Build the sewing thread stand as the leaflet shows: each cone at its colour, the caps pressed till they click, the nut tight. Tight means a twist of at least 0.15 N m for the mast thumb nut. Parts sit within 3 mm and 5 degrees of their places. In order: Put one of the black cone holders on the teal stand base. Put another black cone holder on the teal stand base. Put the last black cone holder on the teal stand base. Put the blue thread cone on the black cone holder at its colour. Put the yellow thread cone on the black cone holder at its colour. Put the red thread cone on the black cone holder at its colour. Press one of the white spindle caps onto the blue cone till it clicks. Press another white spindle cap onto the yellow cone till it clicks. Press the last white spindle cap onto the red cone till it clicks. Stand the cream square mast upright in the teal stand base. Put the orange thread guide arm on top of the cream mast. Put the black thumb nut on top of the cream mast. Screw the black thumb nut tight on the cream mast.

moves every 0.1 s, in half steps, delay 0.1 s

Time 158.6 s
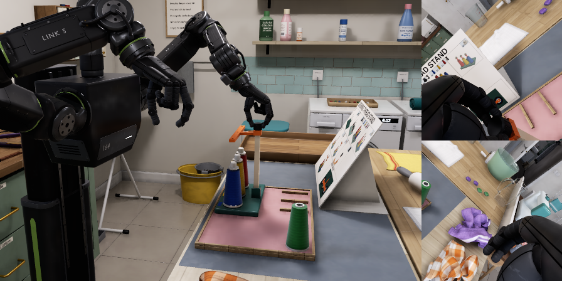C515 R479537439498600493597500475034t513516604i520563606m505563605r492534555l482533550e390520426 L532561543498600501402498520017t514474604i520444605m505446604r492466552l482467548e491495616

L501498504496638499500m499509497r500500498l500500498
L499498504496638499500
L501498504496638499500r500500498l500500498
L502498502496636499500
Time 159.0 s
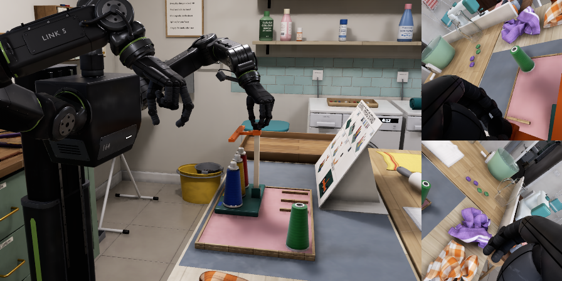C515 R479537439498600493597500475034t513516604i520563606m505563605r492534555l482533550e390520426 L532561543499600502448498586016t513475604i520445605m505447605r492467550l482467545e496512633

L502498502496638501500e544560469
L500498500498638502500r500499498l500499499e548540439
L498498500498632502500t500486496i499507498m500506498r500499499
L496498499497592503500t500495499i500503499m500502499r500500501l501500500
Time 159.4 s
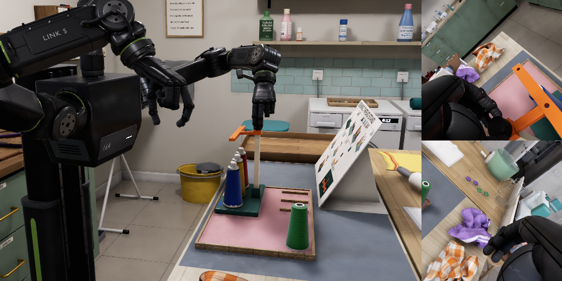C515 R479537439498600492597500475034t513516604i520563606m505563605r492534555l482533550e390520426 L532561544501600502527498596016t513475604i520445605m504447605r492466548l482466544e503523630

L496498499497538503500t500501500i500499500m500499500r500501501l500501501e515506470
L496498501500468502500t500501500m500499500
L497498503500412500500t500501500i500498500m500498500e468476552
L497498503500378500500t500502500i500497500m500498500
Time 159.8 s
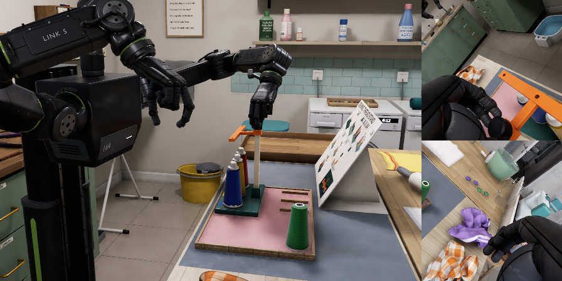C515 R479537439498600493597500475034t513516604i520563606m505563605r492534555l482533550e390520426 L532561543500600501541499591020t513477604i520443605m504445605r492467549l482467545e506525624

L497498503498364500500t500506500i500494500m500494500r500500501e450448553
L496498501498362500500t500507500i500494500m500493500r500500503l500500501
L496498499498362498500i500497500m501494500
L496496499498362498500i500499500l501501504e470426477
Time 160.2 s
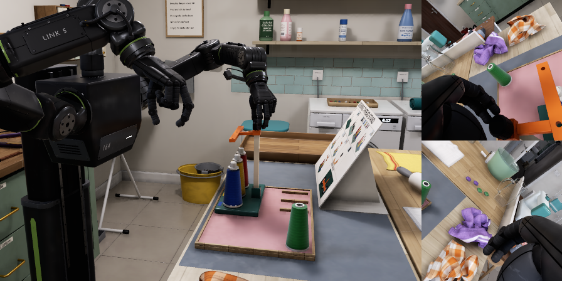C515 R479537439498600492597500475034t513516604i520563606m505563605r492534555l482533550e390520426 L532561544499600502463498593032t513483604i520437605m504438605r492467551l482467545e498517633

L498496500497362497500r500500502
L500496500497360495500t500501500
L500496500499360496500r500500502e488418393
L500498500501360496500l500500501e483416369
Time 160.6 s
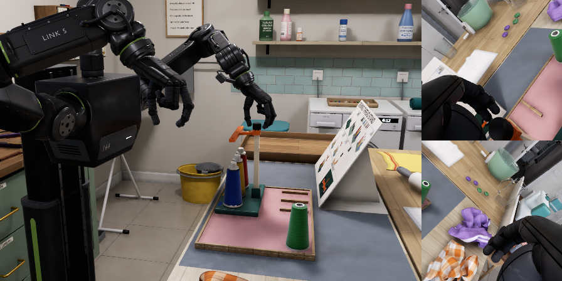C515 R479537439498600492597500475034t513516604i520563606m505563605r492534555l482533550e390520426 L532561543498600500407498536035t513484604i520437605m505436605r492467553l482468549e494505627

L500496500502360498500r500500501e466412347
L498498500502360498500r500500501e449418331
L498496502503368497500t500498500i500502500m500503500r500499501e444438334
L498494502503408497500t500492500i500508500m500508500
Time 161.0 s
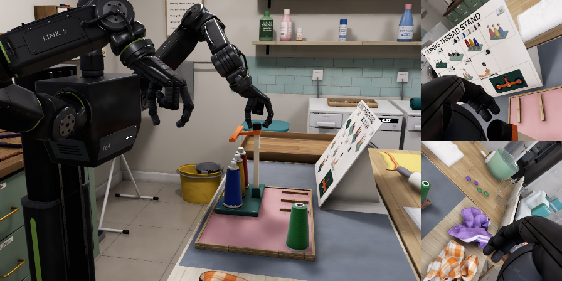C515 R479537439498600492597500475034t513516604i520563606m505563605r492534555l482533550e390520426 L532561543498600499410498456035t513485604i520437605m505436605r492467555l482468550e489490604

Lt500489500i500511500m500512500e479486438
L501498504500488498500t500489500i500511500m500511500
L501500506500510498500t500498500i500501500m500501500
L499500504500550500500t501491497i499501499m500503497r500500498l500499499
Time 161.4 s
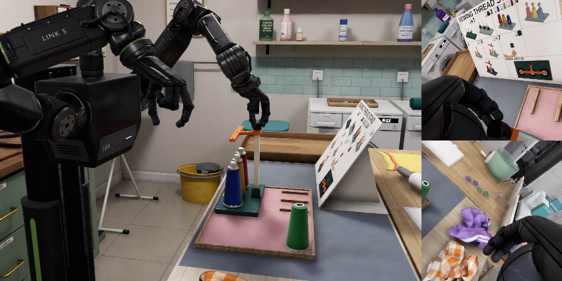C515 R479537439498600493597500475034t513516604i520563606m505563605r492534555l482533550e390520426 L532560543499600500427499432018t513478605i520447605m505446606r492466555l482468550e484485590

L498500502500592500500t501483494i499504498m499507496l501500498e513508589
L498500502500622500500t501482493i499507497m499509496r500500497l501500498e534538634
L495498503500634500500t500482494i499510497m500511496l501500498e555578661
L497498503498638500500m500512496r500500498l500500498e561612665
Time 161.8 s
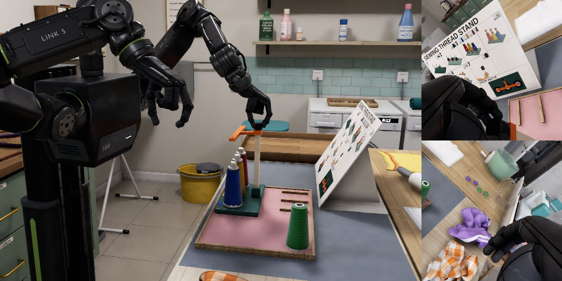C515 R479537439498600493597500475034t513516604i520563606m505563605r492534555l482533550e390520426 L532561543499600501402499479016t515474604i520446605m505445605r492466553l483467548e486487602

L501496506498638500500t499483494r500500498l500500498
L501498506498638500500r500500498l500500498
L499498504496638499500
L499498504496638499500r500500498l500499498
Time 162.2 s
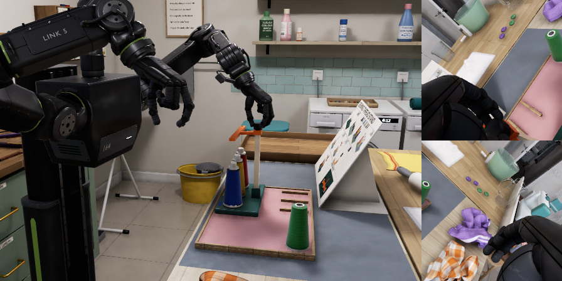C515 R479537439498600493597500475034t513516604i520563606m505563605r492534555l482533550e390520426 L532561543499600502418498558016t514475604i520447605m505446605r492466550l483467545e494504627

L501498504496638499500
L503498503496638499500e538570496
L502498500496638501500t498482494r499499499l500499499
L500498500496638501500e547540443
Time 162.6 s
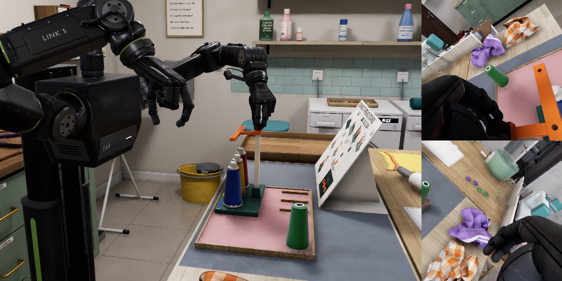C515 R479537439498600493597500475034t513516604i520563606m505563605r492534555l482533550e390520426 L532561543501600503486498599016t514475604i520447605m505446605r492466549l482466544e499519633

L498498500495632503500t499486496i499506499m500508497
L496498499495592503500t500495499i500502500m500503499r501500500
L496498499498538502500t501500500i500499500m500499500r501501501l500501501
L498498502500468500500t501501500i500498500e488490520
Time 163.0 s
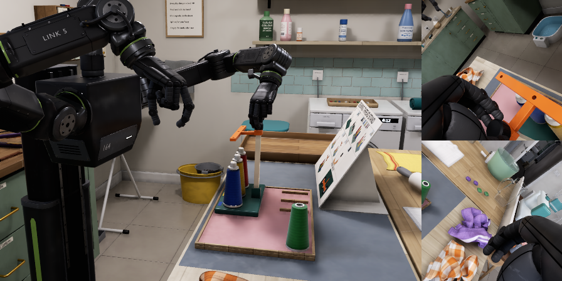C515 R479537439498600493597500475034t513516604i520563606m505563605r492534555l482533550e390520426 L532561543500600500551500586017t514476604i521447605m505445606r492465548l482465543e506525624

L497498503502412500500t500501500i500498500m500498500
L497498503500378500500t500502500i500498500m500498500e453460564
L497498503498364500500t500505500i500494500m500494500r500500501
L496498501496362499500t499507500i500492500m500493500r500500502l500501503
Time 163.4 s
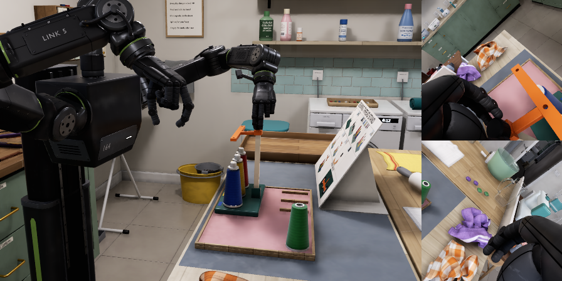C515 R479537439498600493597500475034t513516604i520563606m505563605r492534555l482533550e390520426 L532561543500600502504498600022t514478604i521444605m505442606r492466549l482466544e502522630

L496498499496362499500r499499504
L496496499498362498500i499497500
L498496498498362498500i499499500r500500503l501500501e481422447
L500496500499360496500r500501502l501500501
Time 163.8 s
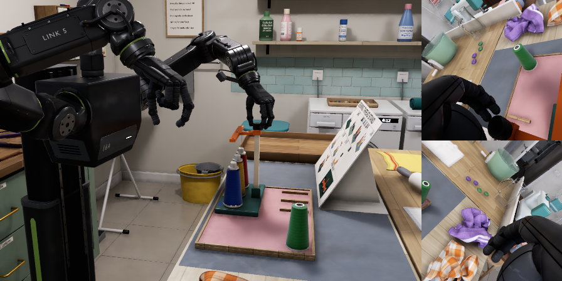C515 R479537439498600492597500475034t513516604i520563606m505563605r492534555l482533550e390520426 L532561543498600502429498571035t513484604i520437605m505436606r492466553l482467547e495510632

L500496500499360496500i500499500r500500502l500500501e490422395
L500496500501360496500l500500501e485422372
L500496500501360496500r500500501l500500502e467416350
L500498502503360497500e451420332
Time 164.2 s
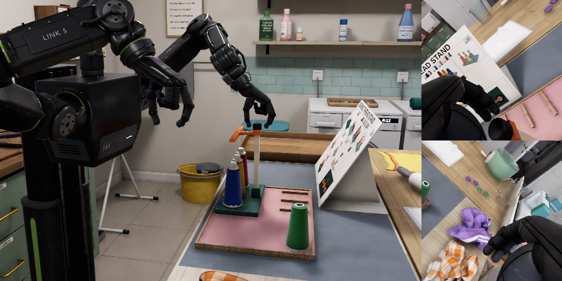C515 R479537439498600492597500475034t513516604i520563606m505563605r492534555l482533550e390520426 L532561543498600500400498496036t513485604i520436605m505436606r492466555l482467548e492497617

L500496502503366497500e456446343
L498494502503406497500
L498496502502450498500
hold
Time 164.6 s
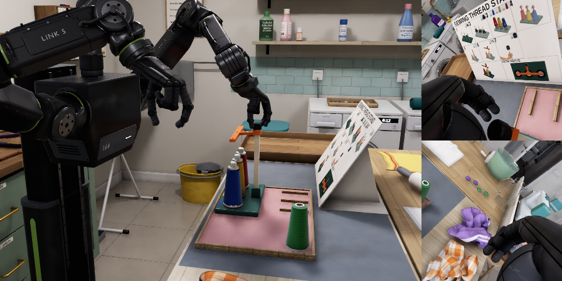C515 R479537438498600493597500475034t513516604i520563606m505563605r492534555l482533550e390520426 L532560543499600500426500433036t513485604i520436605m505436606r492466555l482467550e486487593

L499500506500496500500
hold
Lt499497500i500503500m501504499
L496500501500502500500t499492500i500508500m501509499
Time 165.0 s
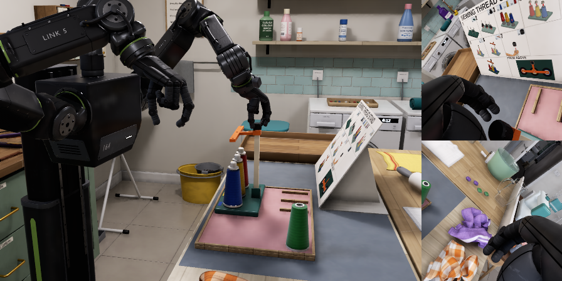C515 R479537439498600492597500475034t513516604i520563606m505563605r492534555l482533550e390520426 L532560543499600500429500430036t513485604i520436605m505436606r492466555l482467550e486487590

L495500503500504500500t500488500i500512500m500512500
L497500505500506500500t500493500i500507500m500506500
L497500505500514500500t501495498i500502499m500502499
L499500504500550500500t501487496i499504498m500504497r500500498l500499498
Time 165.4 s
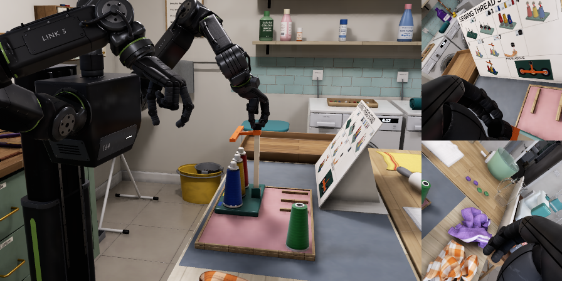C515 R479537439498600493597500475034t513516604i520563606m505563605r492534555l482533550e390520426 L532561543499600500427500432020t513477605i520445606m505445606r492466555l482467550e486487591

L500500502500592500500t502480493i499508497m499508496l501500498e499502580
L497498503500622500500t501482494r500500497l501500498e518526623
L495498503498636500500t500482494i498510497m500509497l501500498e543568652
L497498503498638500500i498510497r500500498e555602661
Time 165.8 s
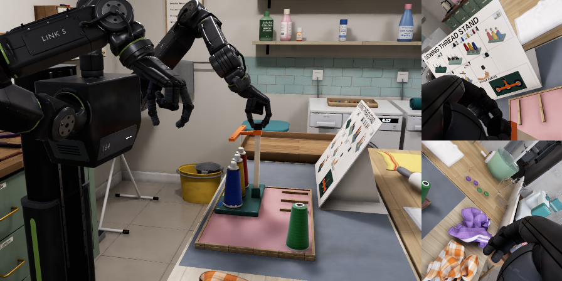C515 R479537439498600493597500475034t513516604i520563606m505563605r492534555l482533550e390520426 L532561543499600501402499479016t514474604i520445605m504445604r492466553l483467547e486487602

L501498504498638500500r500500498l500500498
L501498506498638500500r500500498l500500498
L499498504498638500500
L499498504496638499500r500500498l500499498
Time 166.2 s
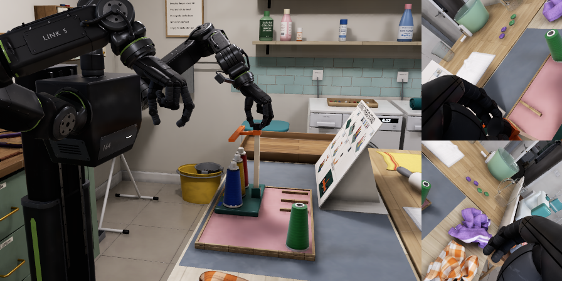C515 R479537439498600493597500475034t513516604i520563606m505563605r492534555l482533550e390520426 L531561543499600502418498558017t513475604i520445605m505446605r492466550l482467545e494504627

L502498502496638499500
L502498502496638501500e537572498
L502498502496638501500r500499499l500499499
L498498500496638501500e547542443
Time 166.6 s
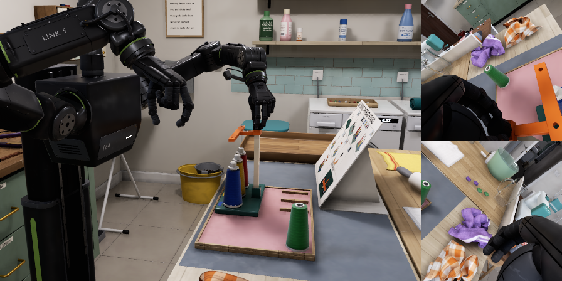C515 R479537439498600493597500475034t513516604i520563606m505563605r492534555l482533550e390520426 L532561544501600503486498599017t513475604i520445605m505446605r492466549l482466543e498518634

L498498500495632503500t499487496i499507498m500507498
L496496499497592503500t500495499i500503499m500502499
L496496499498538502500t500501500i500499500m500499500r500501501l500501501
L496498501500468500500t500501500e488488518
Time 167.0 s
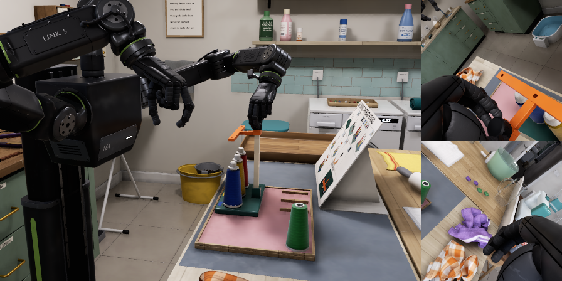C515 R479537439498600493597500475034t513516604i520563606m505563605r492534555l482533550e390520426 L532561543500600500551500586018t513476604i520445605m505445605r492466548l482465543e506525624

L495498503500412500500t500501500i500498500m500498500
L497498503500378500500t500502500i500498500m500498500e454458562
L497498503498364500500t500506500i500494500m500494500r500500501l500500501
L498498500498362500500t500507500i500494500m500494500r500500502
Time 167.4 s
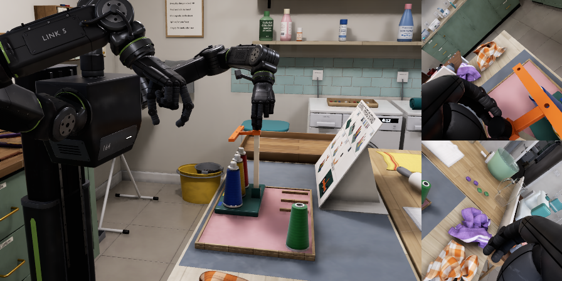C515 R479536439498600493597500475034t513516604i520563606m505563605r492534555l482533550e390520426 L532561544501600502504498600023t513478604i520442605m505443605r492467549l482466544e502521630

L496498499496362499500r499499504l500501504
L498496500496362499500m500498500r500500504l500500503e471428475
L498496500498362498500r500500503l500500502e488438452
L500496500498360498500m500499500l500500501
